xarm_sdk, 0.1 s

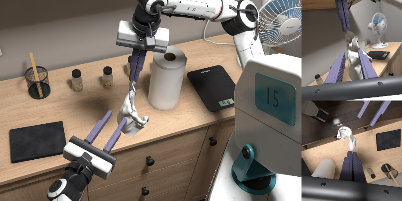R 452 -186 1184, 9 6 -99, 93 35 10, 2. L 452 -72 1113, -3 -100 -1, -99 3 -11, 36. Camera 176 516 1962, 19 -62 -76, -92 -39 9
right.set_servo_cartesian([451.8, -186.0, 1183.6, 174.1, -1.4, 110.5])
right.set_gripper_position(11)
left.set_servo_cartesian([451.9, -71.8, 1112.6, -94.6, -83.5, -177.2])
left.set_gripper_position(239)

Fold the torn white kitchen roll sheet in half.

right.set_servo_cartesian([454.3, -192.4, 1181.6, 174.4, -0.8, 101.0])
right.set_gripper_position(0)
left.set_servo_cartesian([452.9, -93.4, 1127.4, -123.6, -82.5, -146.9])
